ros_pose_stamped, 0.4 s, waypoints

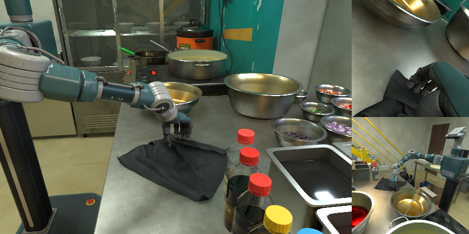R 550 -248 816, 2 2 -100, 57 82 3, 45, tips 15 17 125, 21 77 126, 4 77 125, -13 77 121, -28 79 109. Camera 474 -988 1253, 10 90 -43, 99 -12 0
pose: {position: {x: 0.5501, y: -0.2480, z: 0.8163}, orientation: {x: 0.300, y: 0.954, z: 0.012, w: 0.005}}
gripper: {position: 0.0452}
thumb: {thumb_x: 0.0151, thumb_y: 0.0167, thumb_z: 0.1245}
index: {index_x: 0.0211, index_y: 0.0770, index_z: 0.1256}
middle: {middle_x: 0.0040, middle_y: 0.0768, middle_z: 0.1253}
ring: {ring_x: -0.0125, ring_y: 0.0773, ring_z: 0.1215}
little: {little_x: -0.0277, little_y: 0.0793, little_z: 0.1093}

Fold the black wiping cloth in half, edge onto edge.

pose: {position: {x: 0.5518, y: -0.2446, z: 0.8134}, orientation: {x: 0.300, y: 0.954, z: 0.013, w: 0.006}}
gripper: {position: 0.0536}
thumb: {thumb_x: 0.0148, thumb_y: 0.0104, thumb_z: 0.1244}
index: {index_x: 0.0211, index_y: 0.0816, index_z: 0.1256}
middle: {middle_x: 0.0040, middle_y: 0.0819, middle_z: 0.1253}
ring: {ring_x: -0.0125, ring_y: 0.0823, ring_z: 0.1215}
little: {little_x: -0.0277, little_y: 0.0828, little_z: 0.1094}
